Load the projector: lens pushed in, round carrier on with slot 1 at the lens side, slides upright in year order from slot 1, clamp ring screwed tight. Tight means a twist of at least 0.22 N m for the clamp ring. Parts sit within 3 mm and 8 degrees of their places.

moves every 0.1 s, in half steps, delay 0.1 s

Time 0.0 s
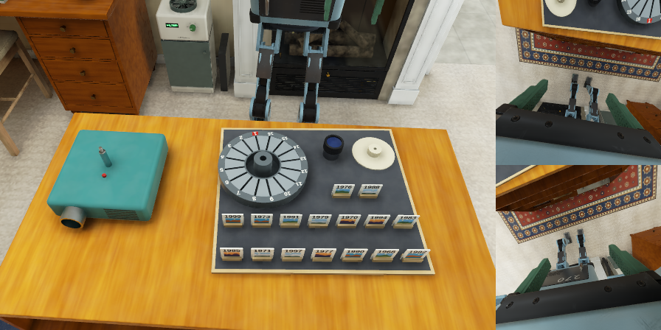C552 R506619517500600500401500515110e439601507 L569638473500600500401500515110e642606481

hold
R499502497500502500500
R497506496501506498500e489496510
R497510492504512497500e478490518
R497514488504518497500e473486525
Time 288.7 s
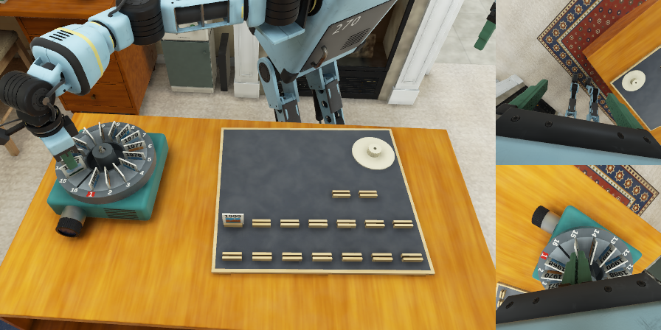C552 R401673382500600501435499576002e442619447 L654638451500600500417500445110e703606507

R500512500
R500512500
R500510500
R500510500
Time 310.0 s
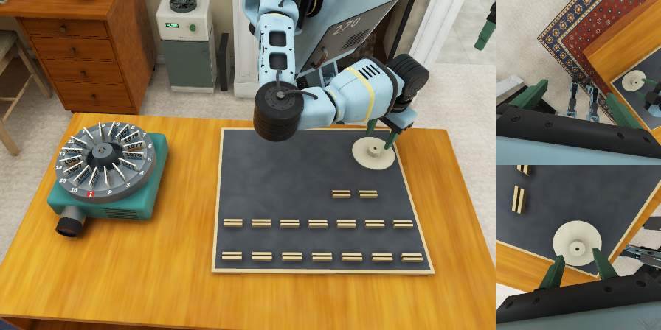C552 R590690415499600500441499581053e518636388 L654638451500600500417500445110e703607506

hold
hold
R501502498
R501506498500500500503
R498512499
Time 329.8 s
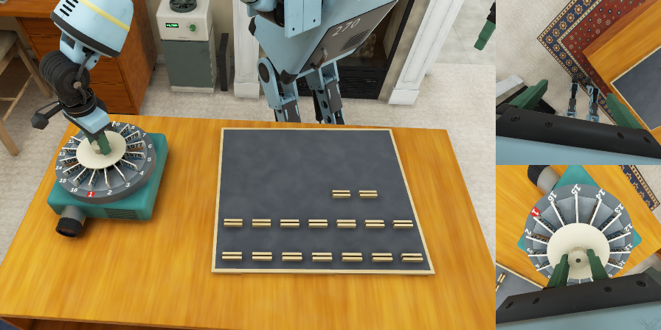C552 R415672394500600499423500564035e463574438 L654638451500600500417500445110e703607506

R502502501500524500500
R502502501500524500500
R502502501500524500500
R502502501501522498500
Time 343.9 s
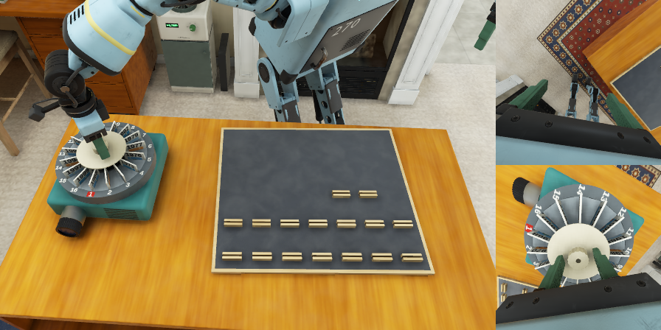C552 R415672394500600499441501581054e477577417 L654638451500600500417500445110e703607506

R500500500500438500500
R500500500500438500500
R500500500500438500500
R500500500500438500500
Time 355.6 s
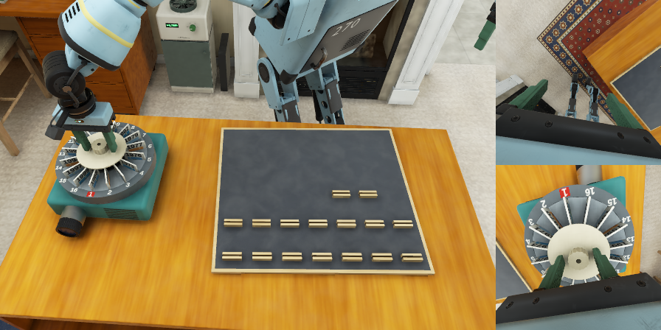C552 R415672394501600499400501502054e473575423 L654638451500600500417500445110e703607506

R500500500500438500500
R502500501500438500500
R502500501500438500500
R500500500500438500500
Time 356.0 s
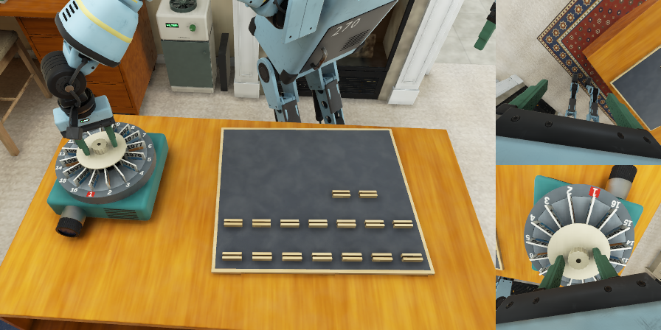C552 R416672394502600500410501456054e470575427 L654638451500600500417500445110e703607506

R498500499500440500500
R500500500500440500500
R500500500500438500500
R500500500500438500500
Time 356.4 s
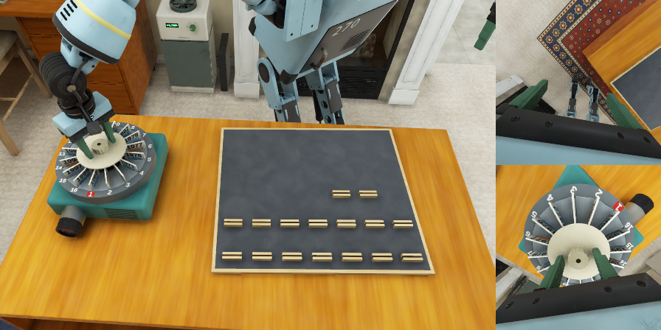C552 R416672394502600500439501421054e467575431 L654638451500600500417500445110e703607506

R500500500500438500500
R500500500500438500500
R500500500500438500500
R500500500500440500500
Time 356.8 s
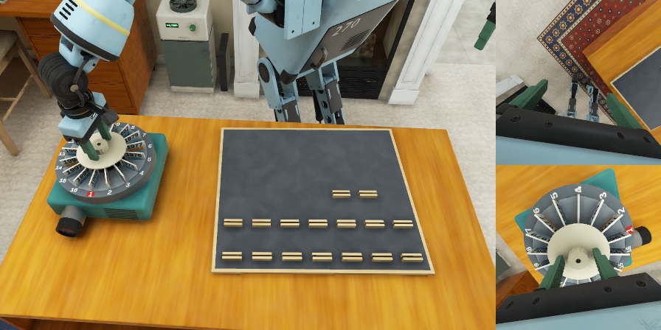C552 R416672394501600501482501402054e464575435 L654638451500600500417500445110e703607506

R500500500500440500500
R500500500500438500500
R500500500500438500500
R500500500500452500500
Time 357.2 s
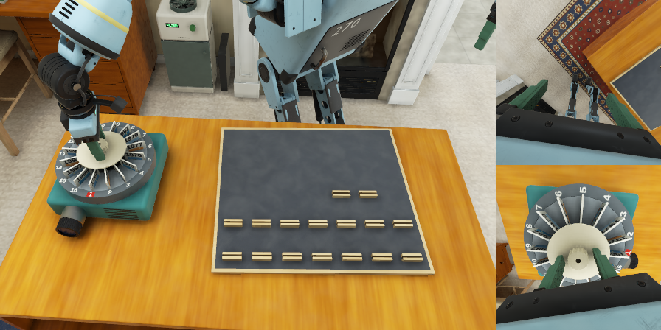C552 R416672394501600502528501404054e461576439 L654638451500600500417500445110e703607506

hold
hold
R500500500500500500500
R499500502
hold
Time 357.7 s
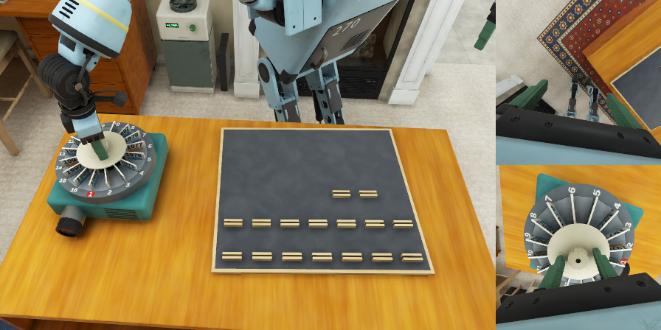C552 R416672394500600502543501410054e460576441 L654638451500600500417500445110e703607506

hold
hold
R500500500500500500497
hold
R500500500500500500497
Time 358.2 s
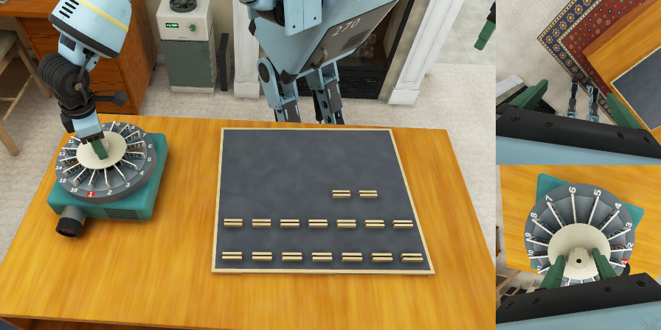C552 R415672394500600502542501409051e460576441 L654638451500600500417500445110e703607506

hold
R500500500500500500497
hold
R500500500500500500497
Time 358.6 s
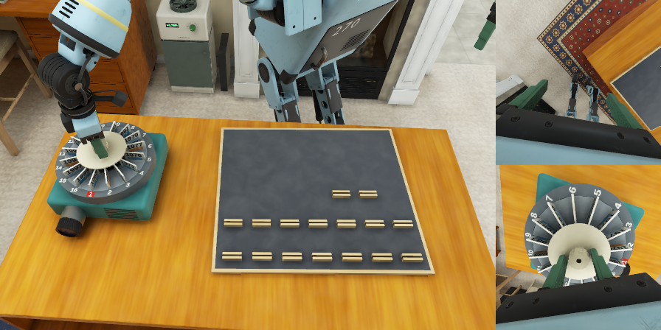C552 R415672394500600502543501410045e460576441 L654638451500600500417500445110e703607506

hold
R500500500500500500497
hold
R500500500500500500497
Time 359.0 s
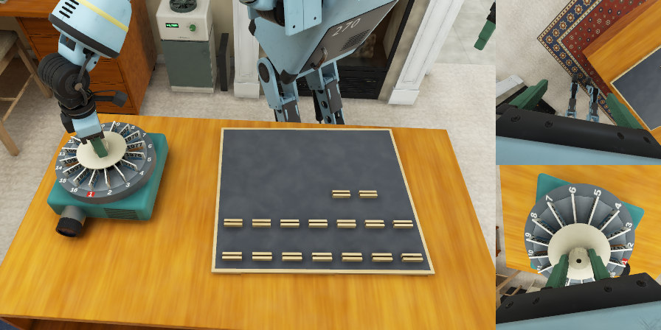C552 R415672394500600502543501410039e460576441 L654638451500600500417500445110e703607506

hold
R500500500500500500497
hold
R499500502500500500497
hold
hold
R500500500500500500497
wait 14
R500500500500518500500
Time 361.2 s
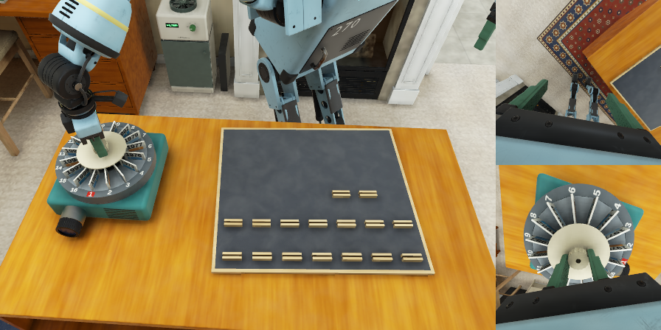C552 R416672394500600501543501410035e460576441 L654638451500600500417500445110e703607506

R500500500500550500500
R500500500500572500500
R500500500502580501500
R500500500502580501500
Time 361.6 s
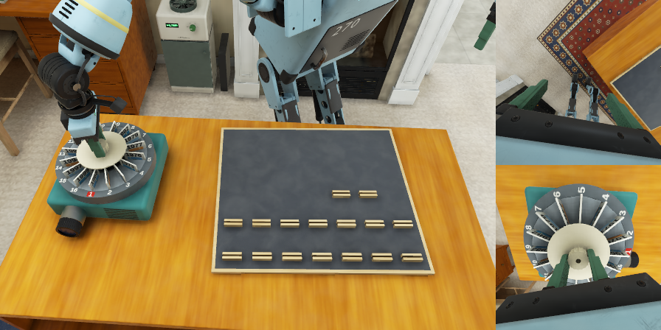C552 R416672394501600501512501401035e462575438 L654638451500600500417500445110e703607506

R500500500500580500500
R500500500500580500500
R500500500502580501500
R500500500502578501500
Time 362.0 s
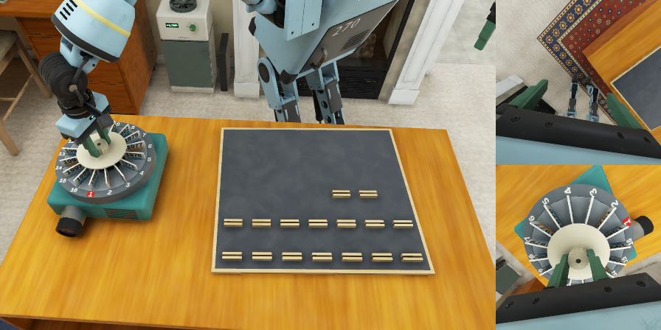C552 R416672394501600500454501411035e466575432 L654638451500600500417500445110e703607506

R500500500500580500500
R500500500500580500500
R500500500500578500500
R500500500501578498500
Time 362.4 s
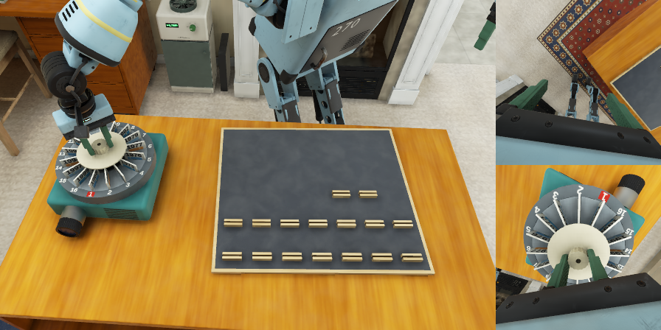C552 R415672394501600499412501453035e470575427 L654638451500600500417500445110e703607506

R500500500501580498500
R500500500500580500500
R500500500500580500500
R500500500500580500500
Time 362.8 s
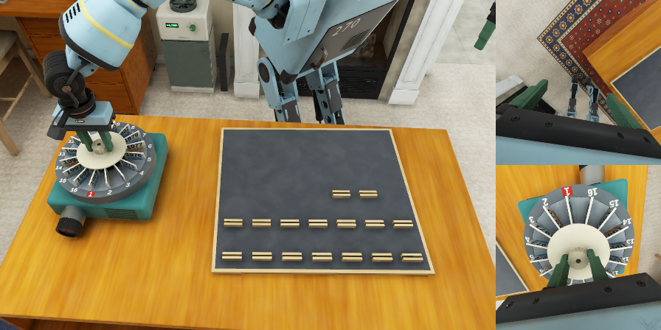C552 R415672394501600499401501510035e474576421 L654638451500600500417500445110e703607506

R500500500501578498500
R500500500501578498500
R500500500500580500500
R500500500500580500500
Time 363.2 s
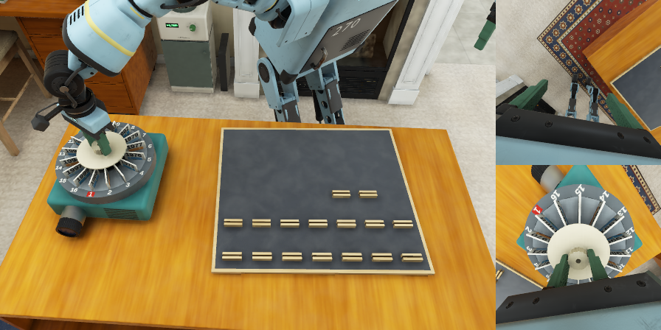C552 R415672394501600498423501564035e478578416 L654638451500600500417500445110e703607506

R500500500500562500500
R500500500500530500500
hold
hold
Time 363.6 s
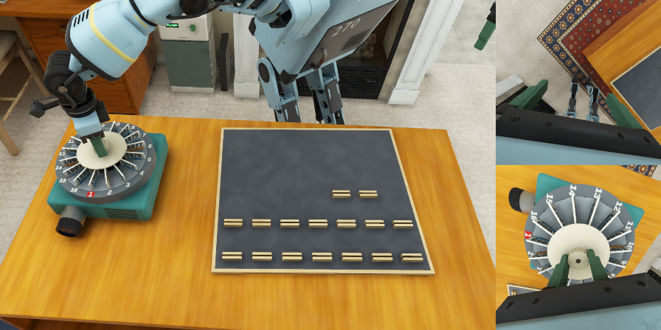C552 R415672394500600498458501591035e481580412 L654638451500600500417500445110e703607506

R500500500500500500519
hold
hold
hold
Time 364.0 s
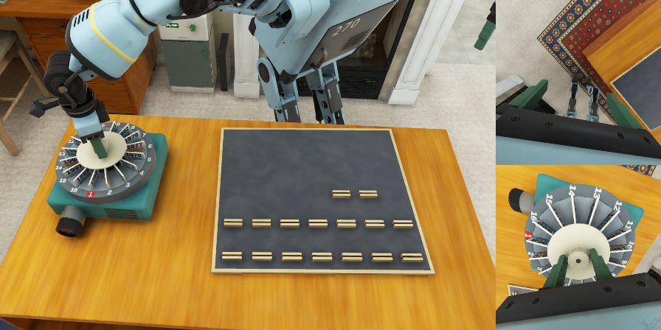C552 R415672394500600498458501591050e481580412 L654638451500600500417500445110e703607506

hold
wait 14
R499500502503500499500e507508490
hold
R500502500502500501500
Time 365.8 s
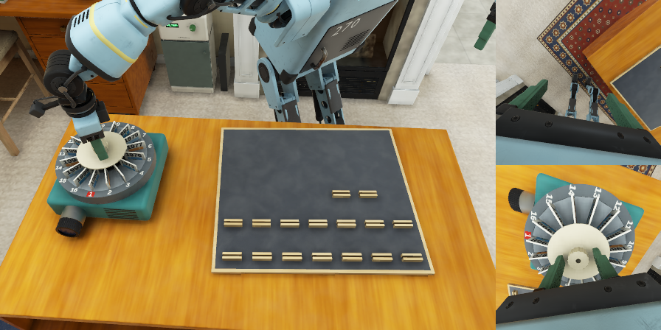C552 R415672394500600499458501591054e481581411 L654638451500600500417500445110e703607506

R500500500502500501500e507508490
R502500501
hold
hold
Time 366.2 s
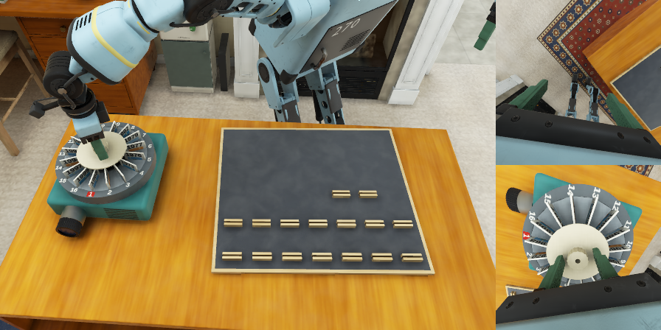C552 R415672394500600500458499591054e482582409 L654638451500600500417500445110e703607506

hold
R498500499500486500500
R498500499500462500500
R500500500500444500500
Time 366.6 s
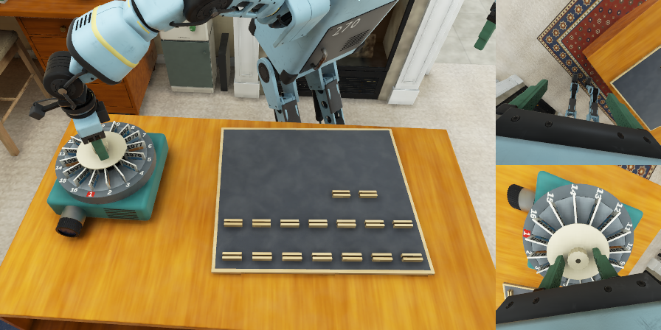C552 R415672394499600500451499587054e482582410 L654638451500600500417500445110e703607506

R500500500500438500500
R500500500500438500500
R501500498500438500500
R501500498501438498500
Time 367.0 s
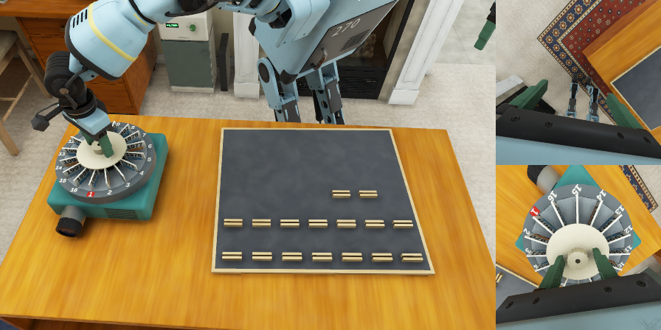C552 R415672394499600500417499556054e480579413 L654638451500600500417500445110e703607506

R500500500500438500500
R499500502500440500500
R500500500500440500500
R500500500500438500500
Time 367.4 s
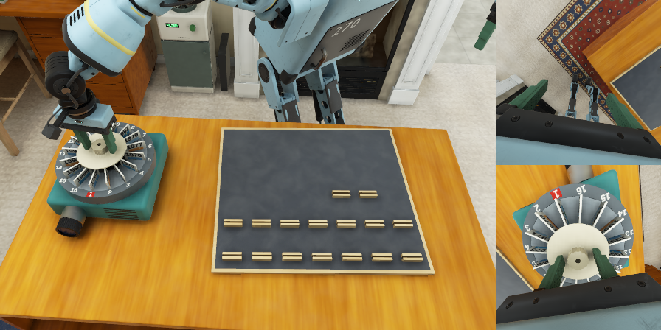C552 R415672394500600500401500514054e477577417 L654638451500600500417500445110e703607506

R500500500500438500500
R500500500500438500500
R500500500500438500500
R500500500500438500500
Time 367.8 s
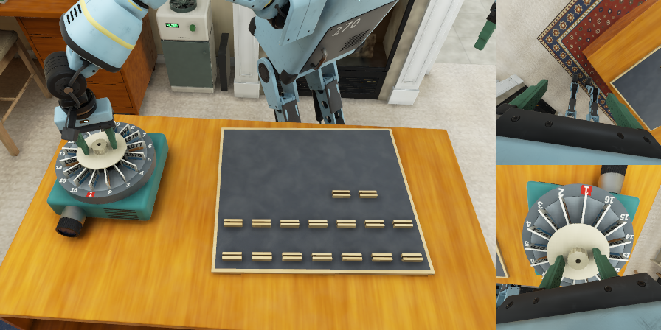C552 R415673394500600500406500467054e474576421 L654638451500600500417500445110e703607506

R500500500500440500500
R500500500500440500500
R500500500500438500500
R500500500500438500500
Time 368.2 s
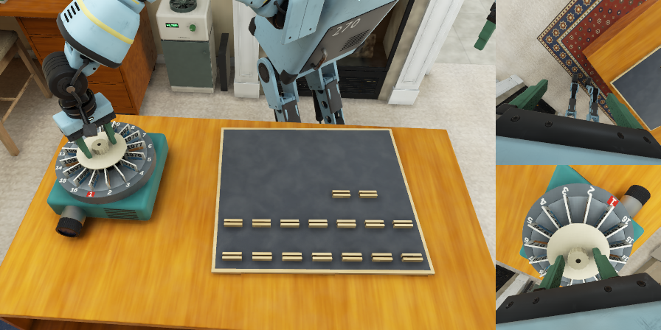C552 R415673394500600500430500429054e471575426 L654638451500600500417500445110e703607506

R500500500500438500500
R502500501500438500500
R502500501500438500500
R500500500500438500500
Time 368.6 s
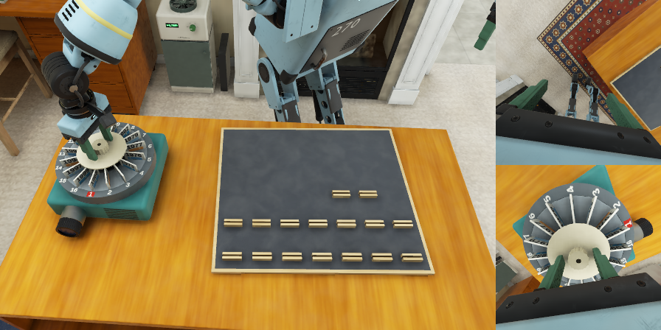C552 R416673394500600500470500405054e468574430 L654638451500600500417500445110e703607506

R500500500500440500500
R501500498500440500500
R501500498500438500500
R500500500500438500500
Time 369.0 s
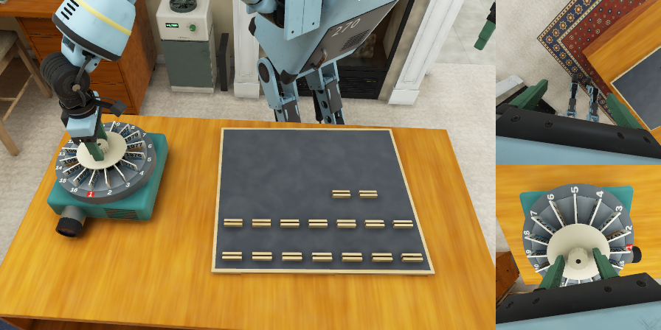C552 R416672394500600500516500401054e465574435 L654638451500600500417500445110e703607506

R498500499500452500500
R498500499500478500500
hold
hold
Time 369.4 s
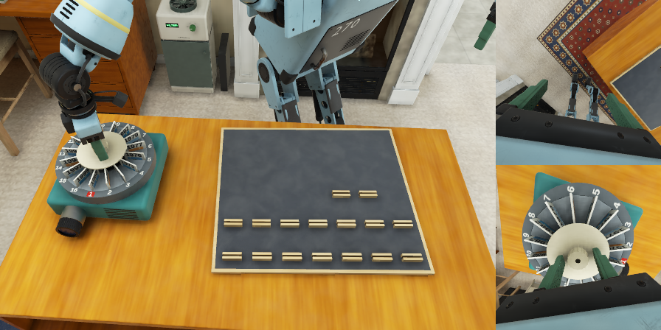C552 R416673394500600500542500409054e462575438 L654638451500600500417500445110e703607506

hold
R499500502
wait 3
R500498500500500500497
hold
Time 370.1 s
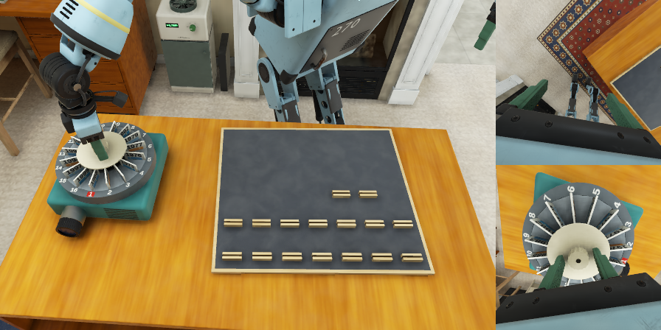C552 R415673394500600500542500409054e462575438 L654638451500600500417500445110e703607506

R500500500500500500497
hold
R500502500500500500497
R500500500
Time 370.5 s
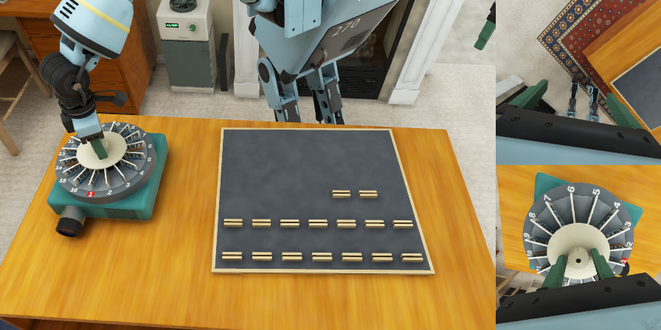C552 R415672394500600500542500409048e462575438 L654638451500600500417500445110e703607506

R502500501500500500497
hold
R500500500500500500497
hold
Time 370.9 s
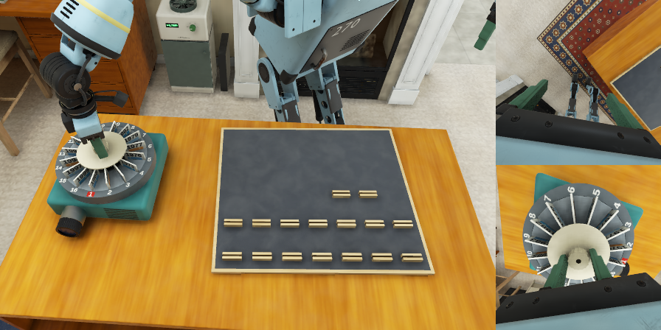C552 R416672394500600500542500409042e462575438 L654638451500600500417500445110e703607506

R500500500500500500497
hold
R500500500500500500497
hold
R500500500500500500497
